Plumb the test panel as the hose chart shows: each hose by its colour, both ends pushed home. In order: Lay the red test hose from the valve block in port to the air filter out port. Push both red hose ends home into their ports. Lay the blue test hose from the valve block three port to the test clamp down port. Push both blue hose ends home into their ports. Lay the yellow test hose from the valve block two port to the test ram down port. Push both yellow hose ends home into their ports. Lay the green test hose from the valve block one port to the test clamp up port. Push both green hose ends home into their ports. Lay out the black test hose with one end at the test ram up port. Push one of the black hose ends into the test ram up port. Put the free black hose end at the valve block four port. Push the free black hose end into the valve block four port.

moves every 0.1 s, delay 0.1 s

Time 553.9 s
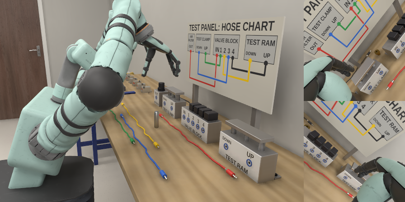C516 R500538437500600495599501512080t513490603i518589604m503589605e467531370 L484536538498600497401497485081t513510603i518411604m503410605e426535581

R499499500 L499499500
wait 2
R499499499e501498498 L499499499e500498502
Re500495497 Le498495503
R498499500e499494496 L498499499e497494503
R499500500e499494496 Le497494504
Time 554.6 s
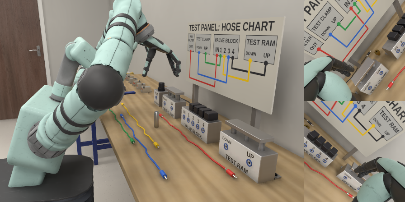C516 R500538437500600495599501512080t513490603i518589604m503589605e466530369 L484536538498600498401498485081t513510603i518411604m503410605e425533582

R500500500e499492495 Le496492504
Re498490495 Le495490504
Re497489495 Le494490504
Re496488494 L499500500e493488504
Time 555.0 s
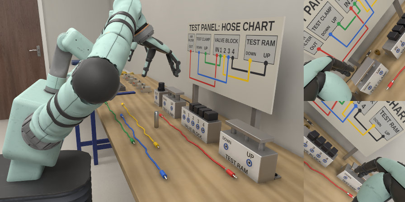C516 R500538437500600495599501512080t513490603i518589604m503589605e465526367 L484536538498600497401497485081t513510603i518411604m503410605e422529584

Re496487494 Le493487504
Re496486495 Le493486503
Re496487495 Le493486503
Re496486496 Le493486502
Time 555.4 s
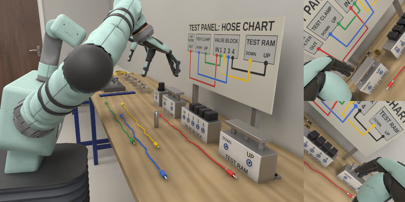C516 R500538437500600495599501512080t513490603i518589604m503589605e462520364 L484536538498600497401497485081t513510603i518411604m503410605e418523585

Re496486496 Le494486502
Re496486496 Le494486502
Re496486497 L499498500e494486501
Re497488497 Le496487501
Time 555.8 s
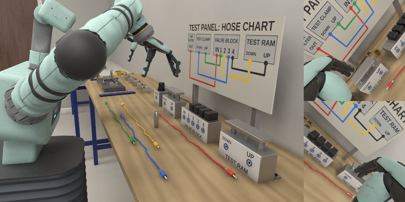C516 R500538437499600495599501512080t513490603i518589604m503589605e460513362 L484537538498600497401497485081t513510603i518411604m503410605e414516586

Re498487498 Le496487501
Re497485498 Le495485501
Re497486498 L498499499e496485501
R498498499e497486498 L498498499e497486501
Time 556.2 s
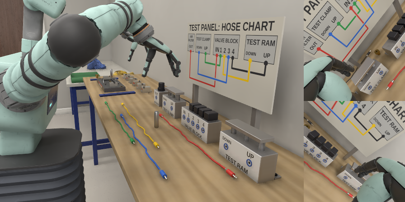C516 R500538437499600495599501512080t513490603i518589604m503589605e458506361 L484536539498600497401497485081t513510603i518411604m503410605e412510587

Re498489499 Le498489500
Re499492500 Le498492500
Re500494500 Le499494500
R500497500e500494500 L499497500e499494500
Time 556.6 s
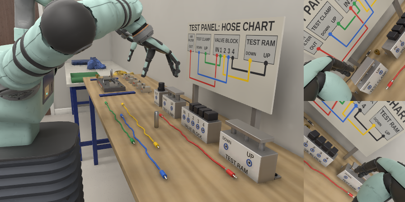C516 R500538437499600495599501512080t513490603i518589604m503589605e457501360 L483537538498600497401497485081t513510603i518411604m503410605e410504587

R499497500e500495500 L498497500e500497500
Le500498500
hold
hold
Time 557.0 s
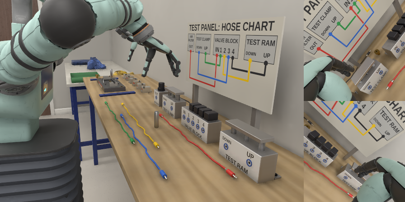C516 R500538437499600495599501512080t513490603i518589604m503589605e457499360 L484536539498600497401497485081t513510603i518411604m503410605e410502587

hold
hold
R497498501502500501500
R494500505505501503500
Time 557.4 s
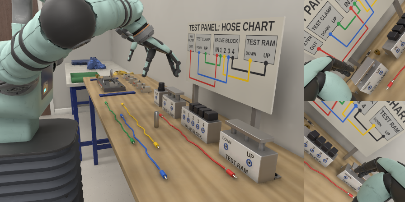C516 R500538437499600495599501512080t513490603i518589604m503589605e457499360 L484536539498600497401497485081t513510603i518411604m503410605e409502587

R491502509509503506500e500501499
R488503514514504510500e499500499
R484502518518505513500e499502498
R481500521522507517500e499503498
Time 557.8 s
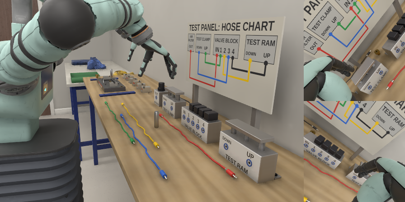C516 R496539442490599509599509509080t513490603i518589604m503589605e456500360 L484536538498600497401497485081t513510603i518411604m503410605e409502587

R478497525525510521500e499504496
R476493528528513526500e499504496
R476487529531516531500e499506496
R478479529534520536500e498507495
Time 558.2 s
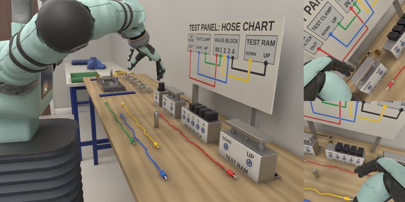C516 R486537456465581547592538503080t513490603i518589604m503590605e456501358 L484536538498600497401497485081t513510603i518411604m503410605e409502587

R483471527535523542500e497506494
R490463524536526548500e497504495
R500458518536528554500e497506494
R512458510536529559500e497507494
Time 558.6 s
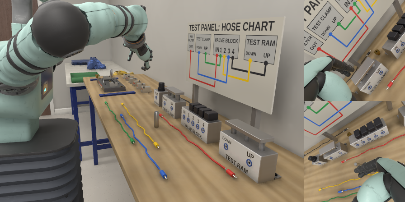C516 R480522470458517589553584509080t513490603i518589604m503590605e454503356 L484536538498600497401497485081t513510603i518411604m503410605e409502587

R525461502536531563500e497508493
R536468492536532567500e497508494
R544479482536531569500
R549492474536531569500
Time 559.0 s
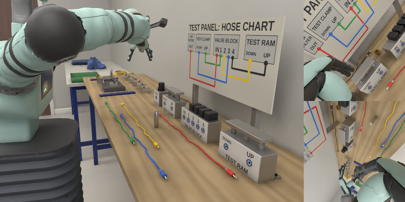C516 R494502471522453585479583551080t513490603i518589604m503590605e453505353 L484536538498600497401497485081t513510603i518411604m503410605e409502587

R548506467536532568500
R543521462536532567500
R535533459535533564500
R526542458533534560500
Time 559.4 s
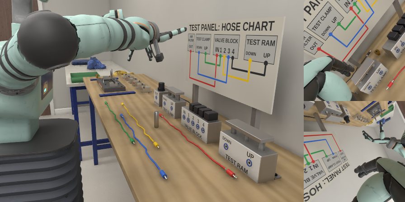C516 R519508454593485534466503594080t513490603i518589604m503590605e451508350 L484536538498600497401497485081t513510603i518411604m503410605e409502587

R515547460531534556500
R504549462528534551500
R495548465524534546500
R488544469520533542500
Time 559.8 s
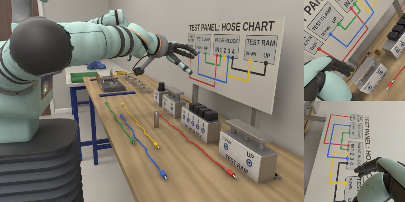C516 R526533434580560497536456582080t513490603i518589604m503590605e449510348 L484536538498600497401497485081t513510603i518411604m503410605e409502587

R483538473516531536500
R480533477512528531500
R479527480509525527500
R480520484507521522500e500504499
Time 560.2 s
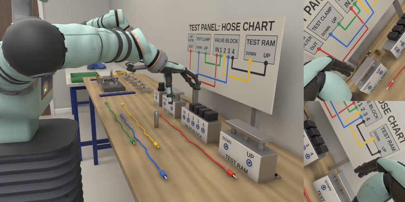C516 R516553422532594491587474541080t513490603i518589604m503590605e447510347 L484536538498600497401497485081t513510603i518411604m503410605e409502587

R483515488504516517500
R486511492503512512500
R490506495502508508500
R495502497500504504500
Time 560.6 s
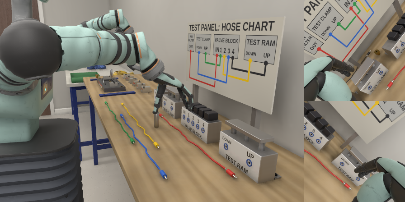C516 R508561417504600495599497516080t513490603i518589604m503590605e446510346 L484536538498600497401497485081t513510603i518411604m503410605e409502587

R498499499
hold
hold
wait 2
R498497500
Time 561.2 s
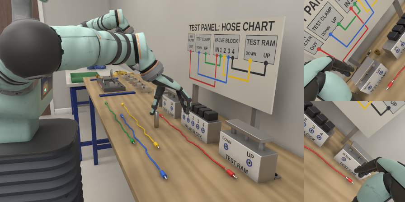C516 R506562416500600495599501512080t513490603i518589604m503590605e446510346 L484536538498600497401497485081t513510603i518411604m503410605e409502587

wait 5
Li501500500m501500500
Li502500500
Lm502500500
hold
hold
hold
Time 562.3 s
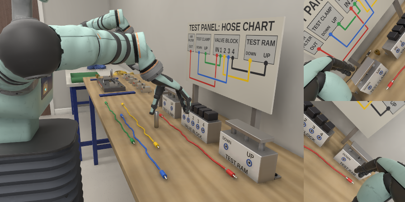C516 R506561416500600495599501512080t513490603i518589604m504590605e446510346 L484536538498600497401497485081t513510603i520411604m506410605e409502587

hold
hold
Ri501500500
Rm501500500
Ri502500500
Rm502500500
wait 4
L503507493500499500500t500496501i500508501m500505500
L508517485500498500500t500490501i500513501m500511500
L512526479500497500500t500489501i500514501m500512500
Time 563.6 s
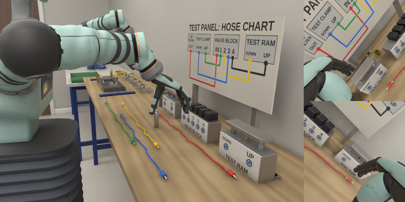C516 R506561416500600495599500512080t513490603i520589604m506590605e446510346 L484538537498600497401497484081t513510604i520413605m506411605e411503587

L514532475500497499500t500487500i500511500m500512500
L515535472500497499500t500489500i500511500m500512500
L515536471500496500500t500489500i500510500m500512500
L515536471500496500500t500495500i500501500m500502500
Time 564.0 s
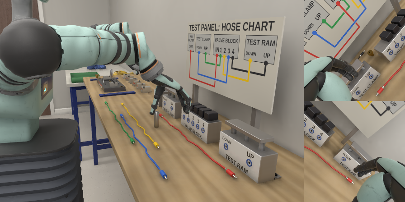C516 R506561416500600495599501512080t513490603i520589604m506590605e446510346 L491552526498600497402497480054t513495605i520430606m505427605e424507581

L515536471500497499500t501483498i500507499m500507499
L515535472500497499500t500498500i500502500m500504500
L513533475500496499500t500499500i500502500m500502500
L510526480t499503500m500501500
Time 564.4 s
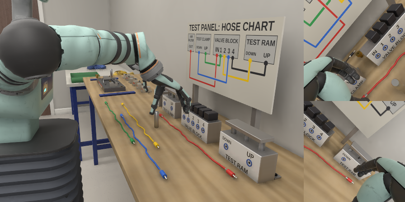C516 R506561416500600495599501512080t513490603i520589604m506590605e446510346 L498569514497600498404497474034t513482604i520437605m505435605e439515570

L507518486500498499500
L503509493
hold
hold
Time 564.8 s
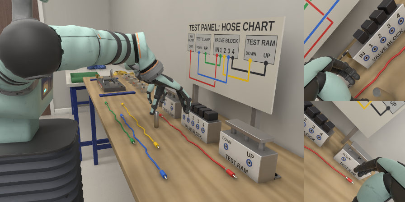C516 R506561416500600495599501512080t513490603i520589604m506590605e446510346 L501578507498600498404497471037t512485604i520436605m505436605e445521563

hold
hold
hold
L498498501
L498497501
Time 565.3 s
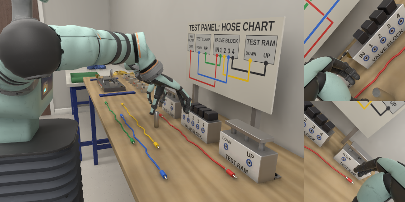C516 R506561416500600495599501512080t513490603i520589604m506590605e446510346 L501578507498600498404498471037t512485604i520436605m505436605e445521563

hold
hold
hold
L499507498
L500516494
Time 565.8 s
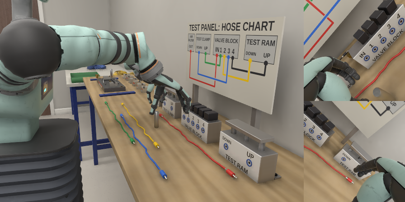C516 R506561416500600495599501512080t513490603i520589604m506590605e446510346 L501577507498600498404498471037t512485604i520436605m505436605e445521563

L500519494
L500519496499500500500
L499517498
L499513500
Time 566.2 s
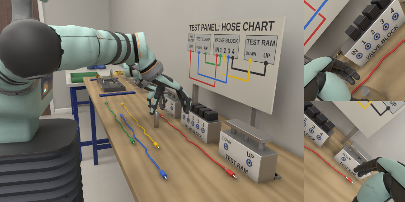C516 R506561416500600495599501512080t513490603i520589604m506590605e446510346 L502586504498600497404497471037t512485604i520436605m505436605e447526561

L499506501
L498501500
L498499500
hold
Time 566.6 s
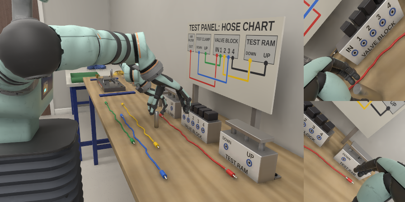C516 R506561416500600495599501512080t513490603i520589604m506590605e446510346 L502590504498600497404497471037t512485604i520436605m505436605e447529560

hold
L499499500
L499499499
hold
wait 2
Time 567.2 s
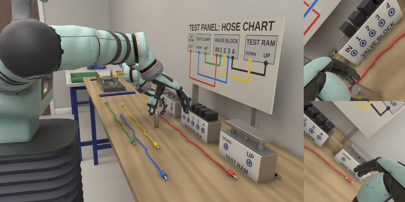C516 R506561416500600495599501512080t513490603i520589604m506590605e446510346 L502590504498600497404497471037t512485604i520436605m505436605e447529560

Lt500496500i500505500m500505500
hold
Lt500496501i500505500
Lt500497500i500506500m500504500
Lt500496500i500505500m500504500
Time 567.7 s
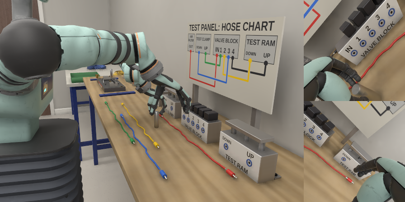C516 R506561416500600495599501512080t513490603i520589604m506590605e446510346 L502590504498600497404497471028t513482604i520441605m505441605e447529560

Lt500495500i500506500m500504500
Li500506500m500505500
Lt500496500i500506500m500504500
Lt500496500i500506500m500505500
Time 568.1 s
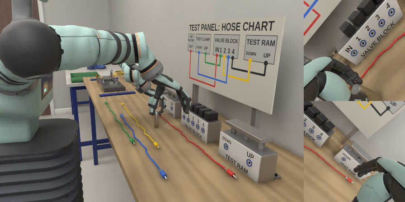C516 R506561416500600495599501512080t513490603i520589604m506590605e446510346 L502590504498600497404497471017t513477605i520448606m505446605e447529560

Lt500501500i500501499m500505500
Lt500497499i500503499m500501500
Lt501490497i499505498m500502498
Lt502483495i499507498m500504497
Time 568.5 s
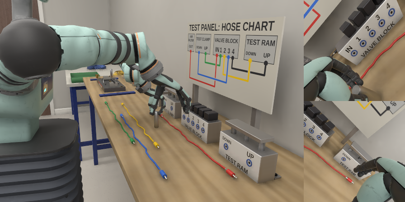C516 R506561416500600495599501512080t513490603i520589604m506590605e446510346 L502590504498600497404497471015t513477605i520451605m505449606e447529560

Lt501487497i499506498
Lt501489497
Lm499506498
Lt501489497i498506498
hold
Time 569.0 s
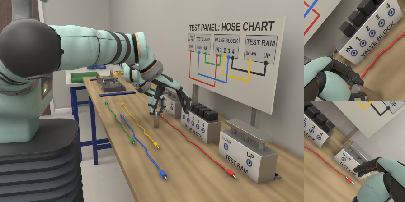C516 R506561416500600495599501512080t513490603i520589604m506590605e446510346 L502590504498600497404497471012t513475604i521451605m506448605e447529560

Lt501488497
L500497505i499507498
L502494512t501487496m500506497
L504493518
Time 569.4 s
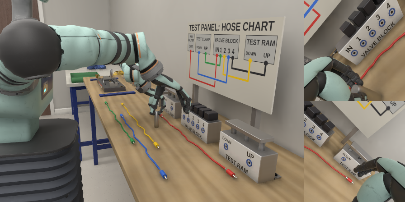C516 R506561416500600495599501512080t513490603i520589604m506590605e446510346 L502590505498600497404497471012t513475604i520451605m505448605e447529561

L504495523m500507497
L503499520t501485495i498507497m500508497
L502503513
L500504506
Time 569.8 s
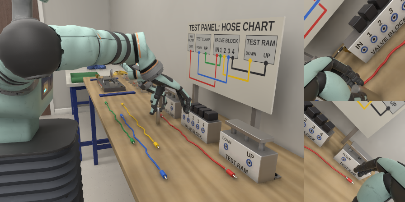C516 R506561416500600495599501512080t513490603i520589604m506590605e446510346 L504589513498600497404497471012t513474604i520452605m505448605e443528566

hold
hold
hold
hold
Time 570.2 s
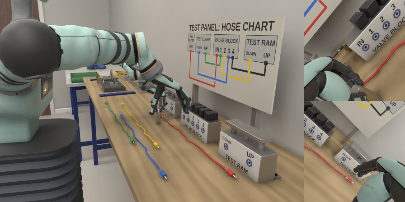C516 R506561416500600495599501512080t513490603i520589604m506590605e446510346 L505590514498600497404497471011t513474604i520452605m505448605e443529567

L499498501t501492498i499504499m500504498
L499497501t500501500i500500501m500501500
Li500499500m500499500
L499496500t500501500i500499500m500498500
L499487500t500501500i500498499m500498500
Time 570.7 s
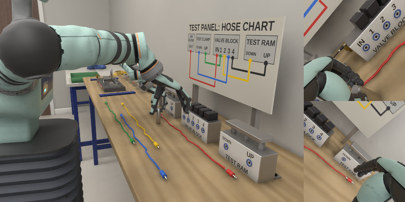C516 R506561416500600495599501512080t513490603i520589604m506590605e446510346 L505590514498600497404497471014t512476604i520451606m505447605e443529567

L499477500t500502500i500497500m500497500
L499474500t500508500i500488500m500492500
L499476500t500509500i500487500m500491500
L499485500t500506500
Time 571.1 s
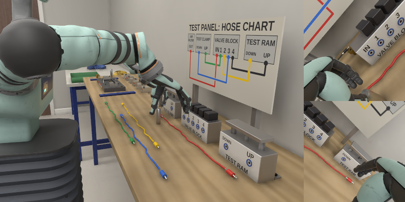C516 R506561416500600495599501512080t513490603i520589604m506590605e446510346 L505582514498600497404497471021t512479604i520447606m505443605e442524567

hold
hold
hold
R508503499500499499500t500502501i500495501m500497500 L499500507500500499500t500495500i500503500m500503500
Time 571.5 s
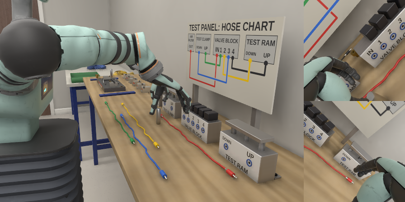C516 R506561416500600495599501512080t513490603i520589604m506590605e446510346 L505578514498600497404497471035t512485604i520437605m505436605e442522567

R519509496501498498500t500508501i500489501m500492500 L499501513501500498500t501497500i500501500m500501500
R529514494501497497500t500512501i500486501m500488500 L500502518501500498500t501492499i500503500m500504499
R536518493501497496500t500512501i500488500m500488500 L501503522501500498500t500499500i500501500m500501500
R539520492501496496500i500489500m500488500 L501503524501500497500t500494499i500503499m500503499
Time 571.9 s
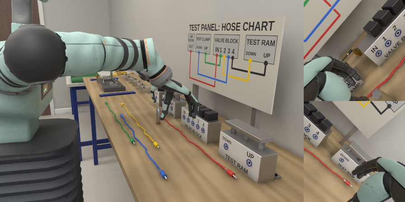C516 R515566414502600496599498515072t513495604i520578606m505582605e448513347 L505579519500600498404500471030t513481604i520438605m505438605e440523570

R541520491501496496500t500505499i500489500m500488500 L501503524501499497500t500501500i500502500m500501500
R541520491501496495500t500503498i500489500m500488500 L501503524500499497500t500497500i500502500m500502500
R540520491501496494500t500507499i500493500m500488500 L501504524501500497500t501492498i499504499m500504499
R539519491501496495500t500510500i500494500m500495500 L501503523501500497500t500499500i500501500m500501500
